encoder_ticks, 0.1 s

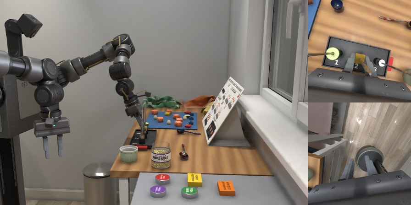R joints 125 41 -115 134 -72 18 45, 400 -268 102, 0 0 -100, -71 -71 0, 32. L joints 120 26 -125 119 -65 -9 12, 549 234 71, 40 10 -91, 24 -97 0, 27. Torso joints 656. Base. Camera 1056 -1172 511, -30 93 -21, 95 31 0
3470,2518,744,3577,1233,2254,2565,32,3413,2346,630,3397,1311,1942,2183,27,656,0,0,2048

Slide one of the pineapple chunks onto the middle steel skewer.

3470,2517,744,3577,1233,2254,2565,32,3414,2346,630,3397,1311,1943,2182,41,656,0,0,2048
